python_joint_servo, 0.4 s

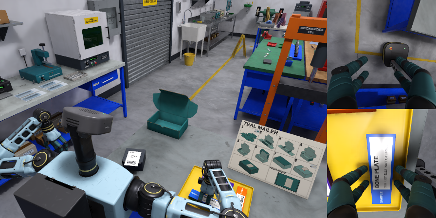R joints 73 96 -82 121 -93 81 34, 355 -405 31, 0 0 -100, -99 14 0, 58, tips 19 -37 131, 19 37 131, -19 37 131, -19 -37 131. L joints 123 119 -99 132 -78 112 -69, 258 410 150, 1 -17 -98, 4 -98 17, 59, tips 19 38 131, 19 -37 131, -19 -38 131, -19 38 131. Torso joints 629. Base. Camera -357 -436 950, 80 30 -51, 37 -93 2
right.servo_j([1.270, 1.671, -1.436, 2.120, -1.632, 1.413, 0.593])
right.gripper.move(0.058)
right.move_thumb(0.019, -0.037, 0.131)
right.move_index(0.019, 0.037, 0.131)
right.move_middle(-0.019, 0.037, 0.131)
right.move_ring(-0.019, -0.037, 0.131)
left.servo_j([2.150, 2.072, -1.726, 2.297, -1.354, 1.960, -1.198])
left.gripper.move(0.059)
left.move_thumb(0.019, 0.038, 0.131)
left.move_index(0.019, -0.037, 0.131)
left.move_middle(-0.019, -0.038, 0.131)
left.move_ring(-0.019, 0.038, 0.131)
torso.move(0.629)
base.move(0.000, 0.000, 0.000)

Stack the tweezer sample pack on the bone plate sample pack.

right.servo_j([1.307, 1.660, -1.368, 1.995, -1.573, 1.507, 0.811])
right.move_ring(-0.019, -0.038, 0.131)
left.move_index(0.019, -0.038, 0.131)
